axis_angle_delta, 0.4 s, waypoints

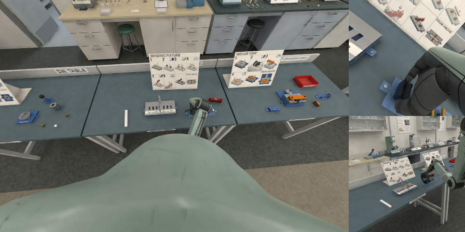R 615 -87 44, -1 0 -100, 98 18 -1, 27, tips 20 24 149, 20 88 150, 8 52 90, -14 48 80. Camera 97 6 834, 49 5 -87, 10 -100 0

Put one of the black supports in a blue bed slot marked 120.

position: -0.1 0.0 -0.4; rotation: 0.19 -0.69 -0.70 1.1; gripper: 2.0; thumb: 0.0 0.5 0.0; index: 0.0 -0.8 0.0; middle: 0.0 -0.1 0.0
